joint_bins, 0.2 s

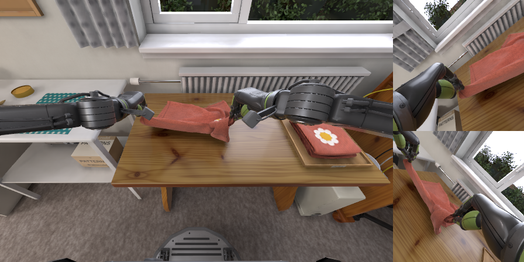R joints 93 59 -87 133 51 -61 61, 454 -126 178, 26 12 -96, 87 39 29, 0, tips 16 43 124, 23 54 127, 4 46 124, -13 47 122, -28 49 109. L joints 107 57 -113 127 34 -61 85, 509 191 136, 32 -2 -95, -94 8 -32, 0, tips 12 -50 121, 21 -45 123, 4 -54 127, -13 -47 121, -28 -49 109. Torso joints 285. Base. Head 0 49. Camera 100 0 511, 66 0 -75, 0 -100 0

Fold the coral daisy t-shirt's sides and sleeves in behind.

122 128 124 136 121 125 133 1 128 128 128 128 128 128 128 128 128 128 128 128 128 128 128 124 134 121 139 120 126 132 0 128 128 128 128 128 128 128 128 128 128 128 128 128 128 128 129 128 128 128 128 128
